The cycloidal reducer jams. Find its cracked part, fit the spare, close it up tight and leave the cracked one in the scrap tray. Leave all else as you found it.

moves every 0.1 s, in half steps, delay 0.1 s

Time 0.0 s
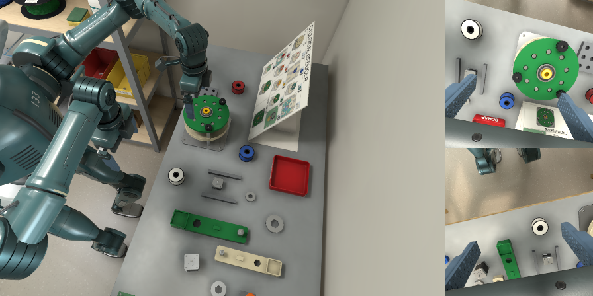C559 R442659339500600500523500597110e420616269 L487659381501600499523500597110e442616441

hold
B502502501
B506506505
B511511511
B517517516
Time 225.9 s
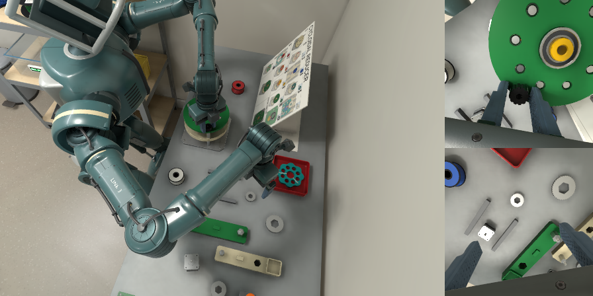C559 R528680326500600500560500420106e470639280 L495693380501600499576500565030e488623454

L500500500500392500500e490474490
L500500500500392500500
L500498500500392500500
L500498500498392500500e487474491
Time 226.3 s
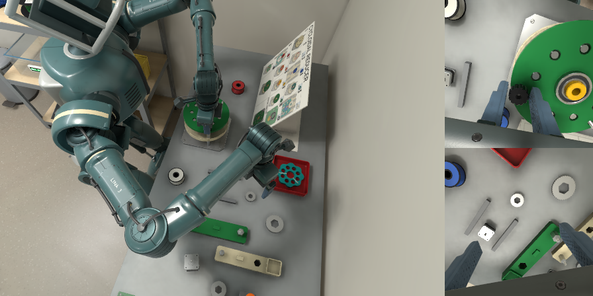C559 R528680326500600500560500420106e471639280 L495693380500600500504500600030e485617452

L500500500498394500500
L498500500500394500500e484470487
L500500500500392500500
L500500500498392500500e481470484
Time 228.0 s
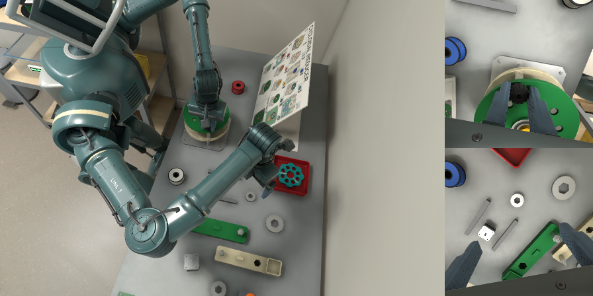C559 R528679326500600500560500420106e471639280 L495692380501600499406501534024e480607448

L500502500500610500500
L500502500500608500500e514528511
L500502500502608500500
L500502500502608500500
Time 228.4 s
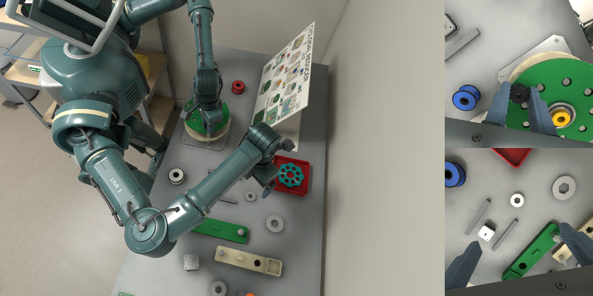C559 R528680326500600500560500420106e470639280 L495692380500600499460501592024e484613451

L500502500500608500500e513526509
L500502500500608500500
L500502500502608500500
L500502500502608500500e507522504
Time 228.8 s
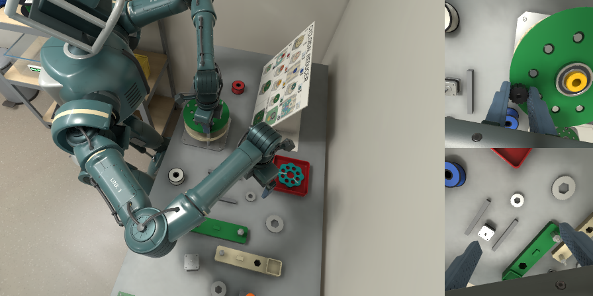C559 R528679326500600500560500420106e471639280 L495692380500600499541501591024e486619454

L500502500500608500500
L500502500500608500500
L500502500502606500500e506518501
L500502500502606500500
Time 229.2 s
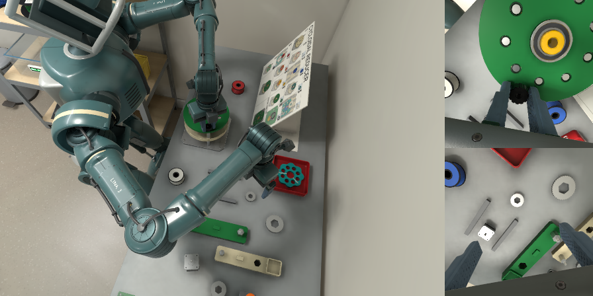C559 R528680326500600500560500420106e470639280 L495692380500600499595500532024e488625455

L500502500500608500500
L500502500500608500500e504514503
L498502500500608500500
L498502500500608500500
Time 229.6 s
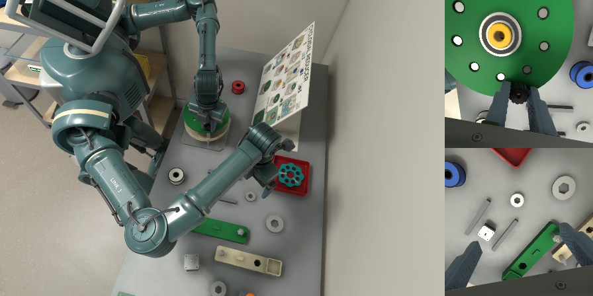C559 R528679326500600500560500420106e471639280 L495692380500600499588499452024e489628455

L498502500500608500500e504516501
L498502500500608500500
L498502500500608500500
L498502500500608500500e502510500
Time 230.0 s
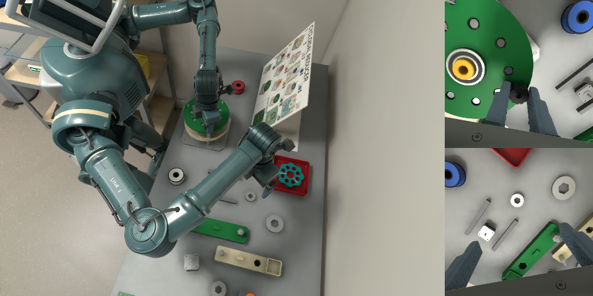C559 R528679326500600500560500420106e471639280 L495692380500600499524499403024e490632456

L498502500500608500500
L498502500502606500500
L498502500502608500500e502512500
L498502500500608500500
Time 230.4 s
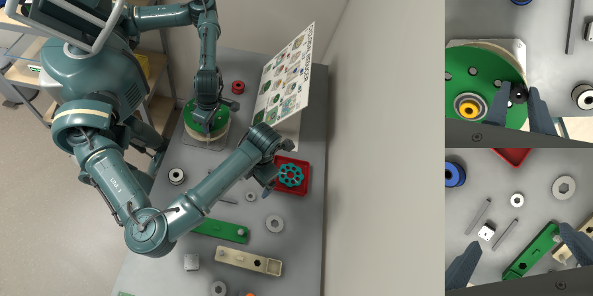C559 R528679326500600500560500420106e470639280 L495692380500600499445499416024e491635456

L498502500500600500510
L498502500500562500506
hold
hold
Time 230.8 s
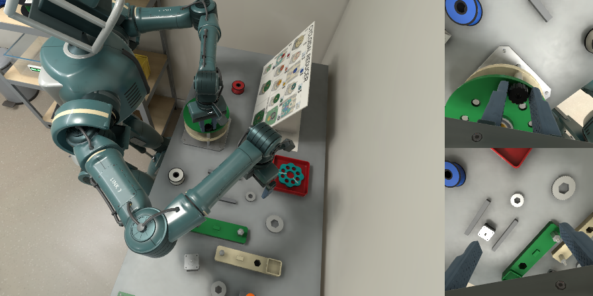C559 R528680326500600500560500420106e470638280 L495693380500600499405500469030e491638456

L502500500500500500500
hold
hold
hold
L500500500500454500500e498488500
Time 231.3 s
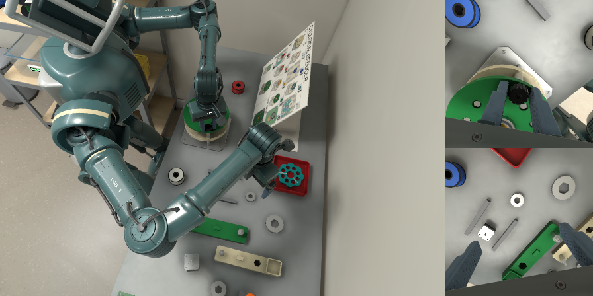C559 R528679326500600500560500420106e470638280 L495693380500600499404500470030e491638456

L500500500500408500500
L500500500500394500500
L500500500500392500500e498486500
L500500500500392500500
